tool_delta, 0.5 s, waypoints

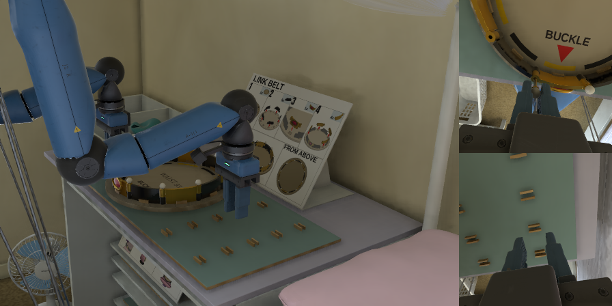R 25 536 1114, 0 100 0, 56 0 -83, 30. L -295 537 1428, 0 100 0, 56 0 -83, 13. Base. Camera 648, 1 34 94, 100 -2 0

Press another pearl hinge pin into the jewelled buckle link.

R500500500 L499500507500500500487 B500500500
